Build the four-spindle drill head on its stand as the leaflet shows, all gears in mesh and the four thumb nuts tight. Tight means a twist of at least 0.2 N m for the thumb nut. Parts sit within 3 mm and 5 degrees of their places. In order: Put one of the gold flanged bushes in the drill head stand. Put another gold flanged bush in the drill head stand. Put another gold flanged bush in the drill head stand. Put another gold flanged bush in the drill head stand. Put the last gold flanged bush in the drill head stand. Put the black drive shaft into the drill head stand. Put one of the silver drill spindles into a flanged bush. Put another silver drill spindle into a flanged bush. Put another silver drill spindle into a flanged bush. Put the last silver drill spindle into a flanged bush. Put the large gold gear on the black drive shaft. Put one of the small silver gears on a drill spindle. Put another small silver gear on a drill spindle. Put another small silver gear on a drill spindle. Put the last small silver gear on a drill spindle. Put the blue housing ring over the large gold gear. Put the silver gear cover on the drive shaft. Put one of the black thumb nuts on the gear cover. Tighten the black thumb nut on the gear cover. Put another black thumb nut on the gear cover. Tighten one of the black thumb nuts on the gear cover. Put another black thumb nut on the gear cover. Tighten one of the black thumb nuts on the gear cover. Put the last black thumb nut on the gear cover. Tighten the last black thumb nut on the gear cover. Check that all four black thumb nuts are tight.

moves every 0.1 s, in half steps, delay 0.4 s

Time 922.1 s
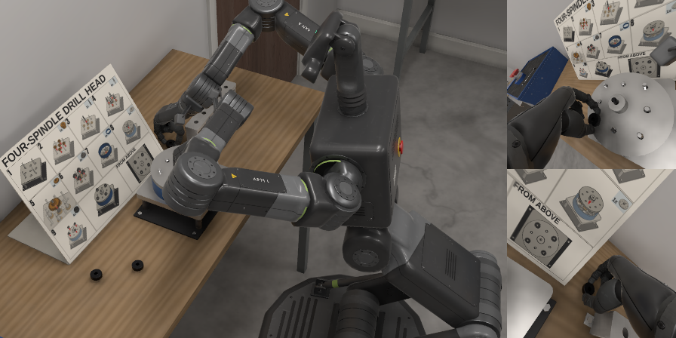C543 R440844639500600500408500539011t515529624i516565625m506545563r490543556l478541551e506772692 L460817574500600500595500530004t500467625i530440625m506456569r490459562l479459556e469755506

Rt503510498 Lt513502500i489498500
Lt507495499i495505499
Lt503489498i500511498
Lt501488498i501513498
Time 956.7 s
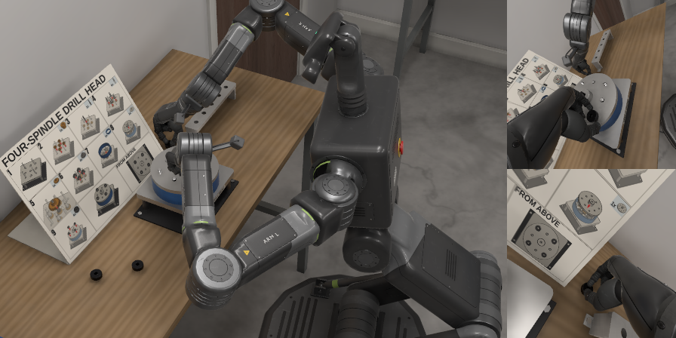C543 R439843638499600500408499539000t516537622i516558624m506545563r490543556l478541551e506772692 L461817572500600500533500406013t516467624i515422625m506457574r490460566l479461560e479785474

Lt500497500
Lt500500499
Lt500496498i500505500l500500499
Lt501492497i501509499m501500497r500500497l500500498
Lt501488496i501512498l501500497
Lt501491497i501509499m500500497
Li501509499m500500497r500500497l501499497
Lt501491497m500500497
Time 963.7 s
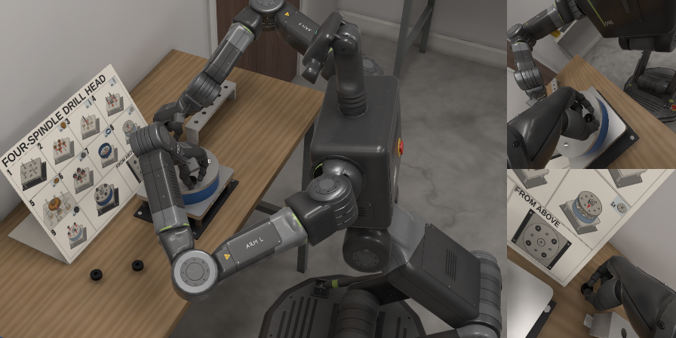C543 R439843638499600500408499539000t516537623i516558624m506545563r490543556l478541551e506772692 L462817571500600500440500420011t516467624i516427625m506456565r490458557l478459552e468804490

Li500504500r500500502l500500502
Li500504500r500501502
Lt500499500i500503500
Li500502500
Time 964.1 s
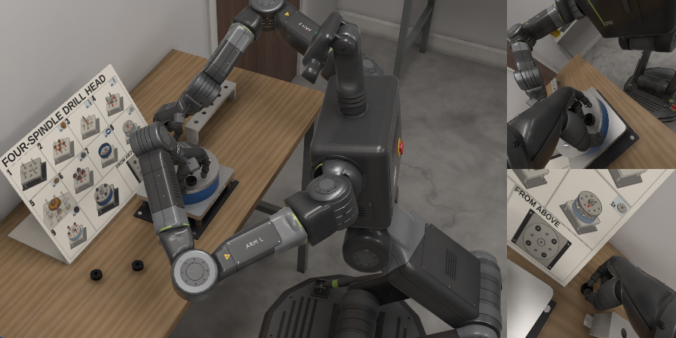C543 R439843638499600500408499539000t516537623i516558624m506545563r490543556l478541551e506772692 L462817571500600500440500420037t515487624i515415625m506456573r490459564l478460557e468804490

hold
hold
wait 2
R504504502 L503490500
R504500502 L503480500t500501500
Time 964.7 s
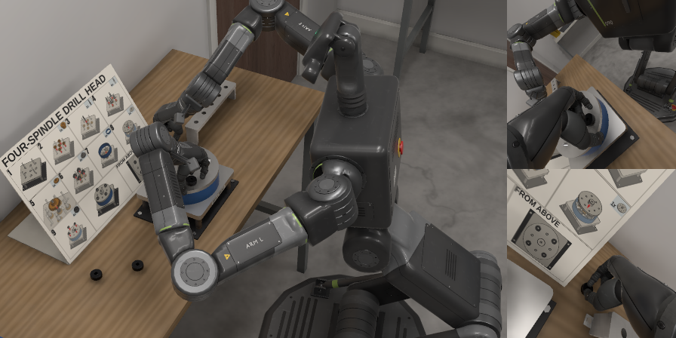C543 R439843638499600500408499539000t516537622i516558624m506545563r490543556l478541551e506772692 L462817571500600500440500420033t515486624i515420625m506457574r490460566l478460559e468804490

R504498502 L501470502500496500500
R504496499 L503468503500490500500
R504496499 L503476503500478500500
L501484502500468500500t501499500i500501500
Rt500502500i500497500m500500502r500499502l500500501 L500490500500462500500
R500496500t499496501i499503501m500499507r500498506l500499503 L498492501500462500500
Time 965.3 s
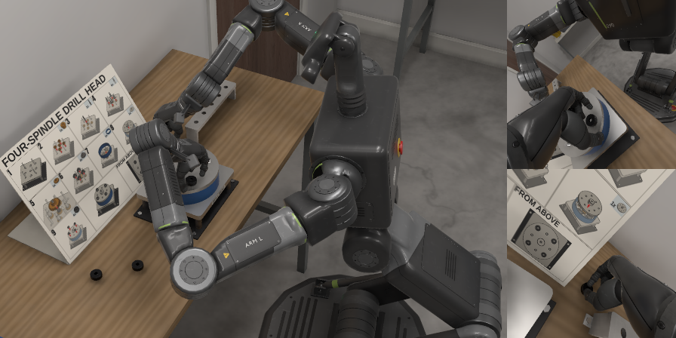C543 R440843638500600500408500539000t516537623i516558624m506545563r490543556l478541551e506772692 L462814571500600500441500419034t515487624i515420625m506457574r490460566l478460559e468802491

Rt499492501i499507501m500498508r500497507l500499505 L498492501500462500500
Rt499493501i499507501m500500505r500499507l500499504 L500492503500462500500
Rt500490501i499509501m500500502r500500505l500499505 L500492503500462500500
Rt500494501i499504501m500500502 L498492504500462500500
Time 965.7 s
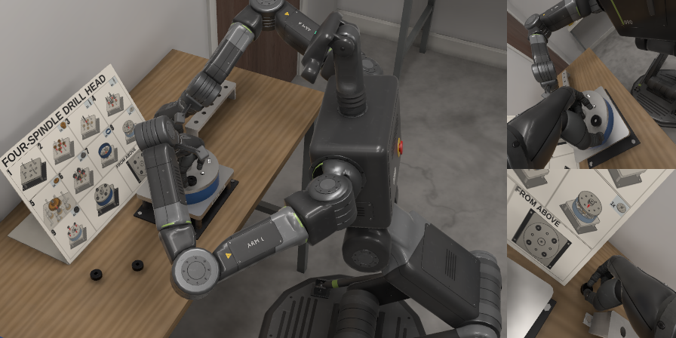C543 R440843638500600500408500539000t516537623i516557624m506545563r490543556l478541551e506771692 L461810571500600500459500409033t515486624i515420625m506457574r490460566l478460559e469800488

Rt500492500i500507500m500500502 L498492504500462500500
Rt500499500i500501500m500500502 L498492504500462503500t500499500i500501500
Rt500495500i500505500m500500502 L500494503498462501500i500501500
Rt500499500i500502500 L500496503500462500500i499500500e508484488
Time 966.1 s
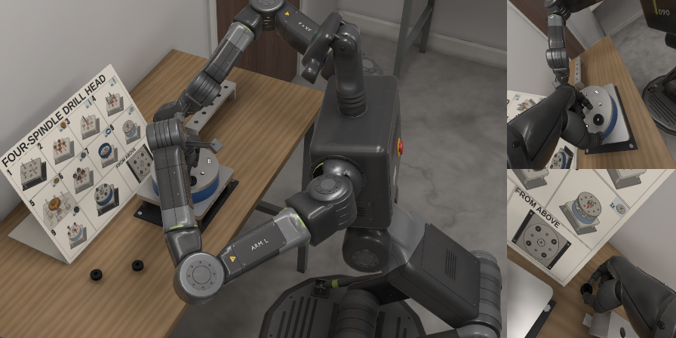C543 R440843638500600500408500539010t515529624i515565625m506544571r490540564l478540557e506771692 L461809572500600500485500401033t515486624i515420625m506457574r490460566l478460559e471798484

Rt500496500i500505500 L501498502500462500500i500499500
Ri500503500 L503498500501462502500
R503498500 L501498502501462502500
L501498502500462500500
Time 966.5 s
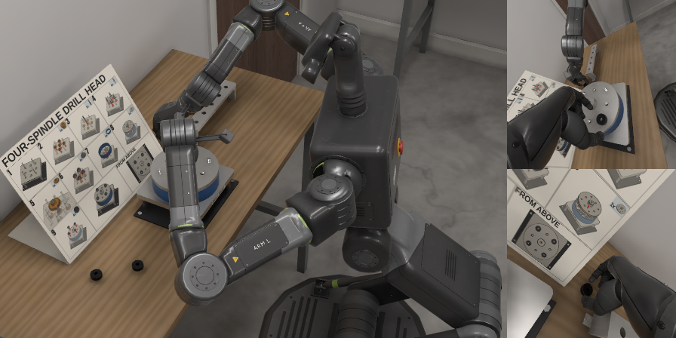C543 R440843638500600500408500539019t515523624i515571626m507543573r490540566l478539559e506771692 L460808573500600499517499401032t515486624i515421625m506457574r490460566l478460559e473795481

L501498502500462500500
L503498503500462500500i500501500
L503498503500462500500
L503500503498462501500
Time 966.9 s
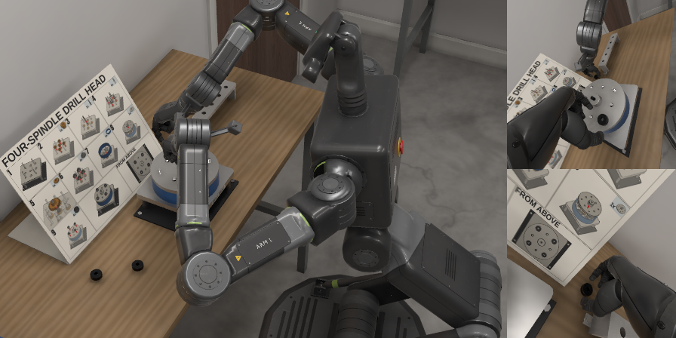C543 R440843638500600500408500539024t515520624i515574626m507543574r490540566l478539559e506771692 L460807573500600500540500408032t515485624i515420625m506457574r490460566l478460559e474793480

L501498502498462501500
L503498503500462500500
L501498502500462500500
L501500502500462500500
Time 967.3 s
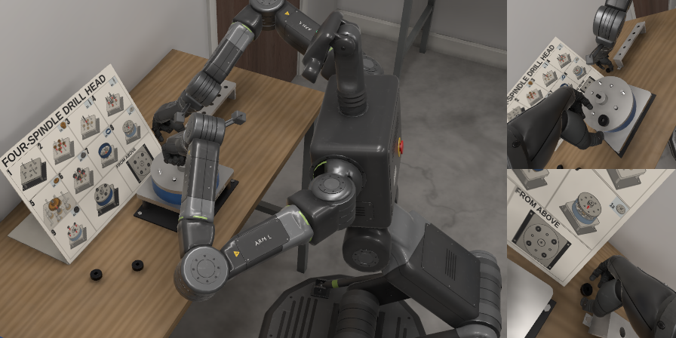C543 R440842638500600500408500539024t515520624i515574626m507543574r490540566l478539559e506771692 L460808573500600500564500423032t515485624i515421625m506457574r490460566l478460559e473791482

L501500502498462501500e484478527
L503498503498462501500e487466527
L503498503500462500500e491458523
L503498500500462500500e494454524
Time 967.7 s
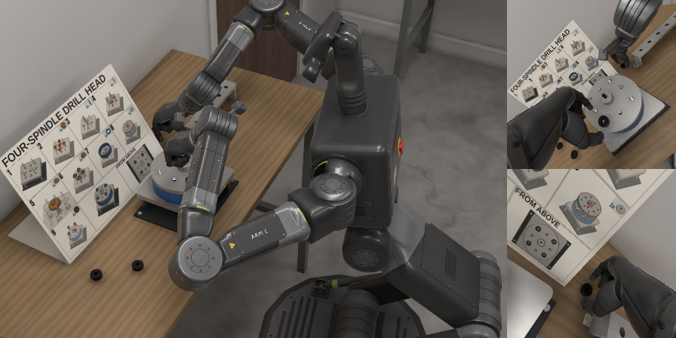C543 R440842638500600500408500539024t515520624i515574626m507543574r490540566l478539559e506771692 L459808573500600500583500444032t515485624i515421625m506457574r490460566l478460559e470788486

L503500500500462500500e494454524
L501498502500462500500e495454528
L500498503500462500500e496454530
L501502502500462500500e498458531
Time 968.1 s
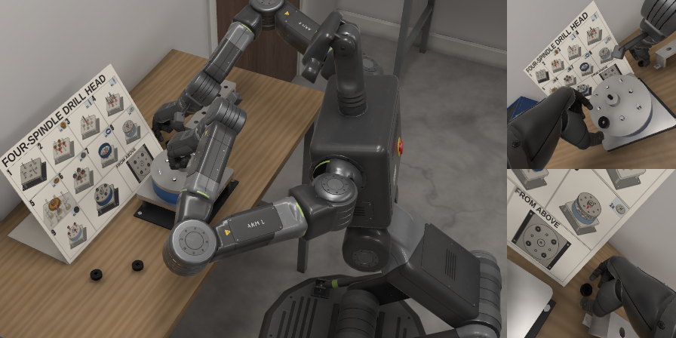C543 R440842638500600500408500539024t515520624i515574626m507543574r490540566l478539559e506771692 L459808574500600500595500468032t515485624i515421625m506457574r490460566l478460559e467782491

L503504500500462500500e499458530
L502506499498462501500e502456533
L500506500498462501500e502458533
L503506500500464500500e505460533
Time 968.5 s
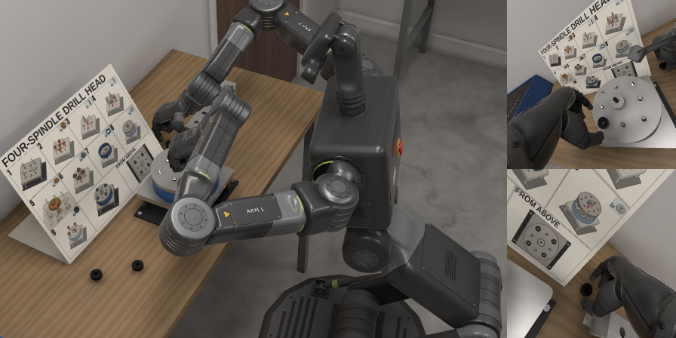C543 R440843638500600500408500539024t515520624i515574626m507543574r490540566l478539559e506772692 L459808574500600500600500496032t515485624i515421625m506457574r490460566l478460559e466772497

L503504500500466500500e505462524
L502502499500472500500e510464523
L502500499500480500500e509470516
L503500500500486500500e506480513
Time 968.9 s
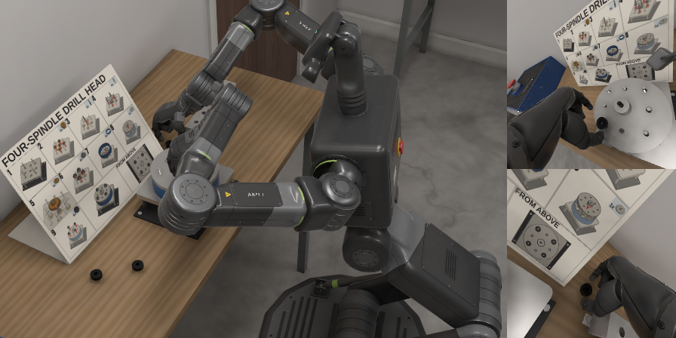C543 R440842638500600500408500539024t515520624i515574626m507543574r490540566l478539559e506771692 L459810574500600500597501523032t515485624i515421625m506457574r490460566l478460559e467763503

Le502488509
hold
L502498499500500500500
hold
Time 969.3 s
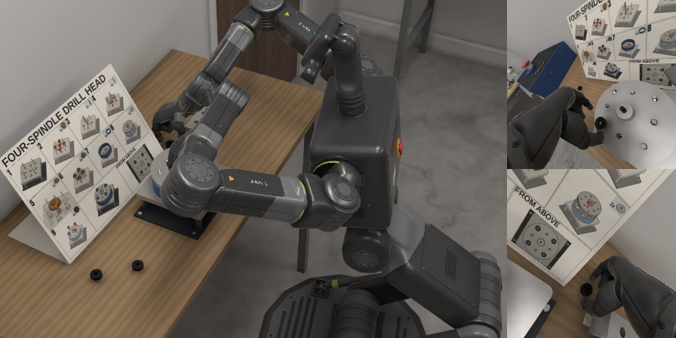C543 R440843638500600500408500539024t515520624i515574626m507543574r490540566l478539559e506772692 L459811574500600500590500543032t515485624i515421625m506457574r490460566l478460559e468756508

hold
hold
hold
L502496499
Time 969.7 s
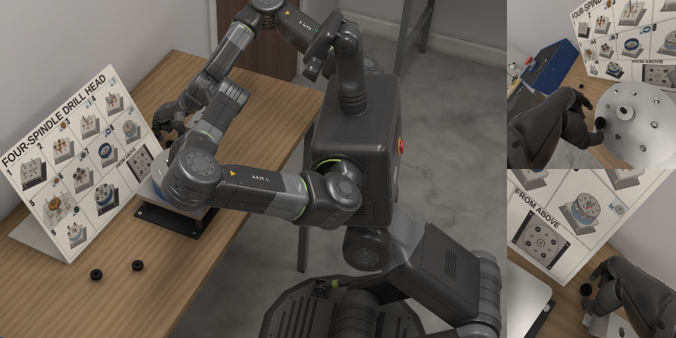C543 R440842638500600500408500539024t515520624i515574626m507543574r490540566l478539559e506771692 L459811574500600500589500546032t515485624i515421625m506457574r490460566l478460559e468754509

L502496499
hold
hold
Lt500501500i500498500m500500501
Lt499507501i502493501m499499510
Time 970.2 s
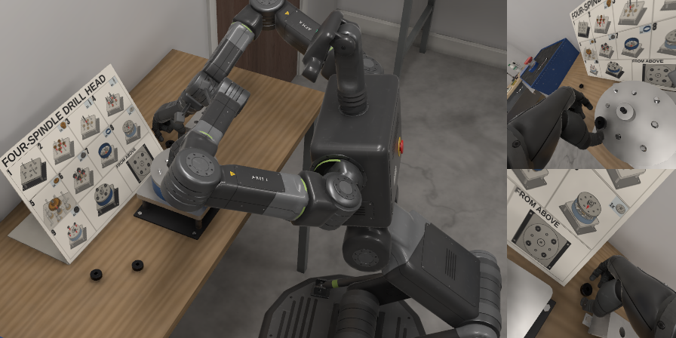C543 R440842638500600500408500539024t515520624i515574626m507543574r490540566l478539559e506771692 L459811574500600499589500546032t515485624i515421625m506457574r490460566l478460559e468754509

Lt500514501i504482501m498487534
Lt500520499i506481500m499458547
Lt501516499i506483498m501446539
Lt500511499i505490498m502457517
Lt500507498m501479502
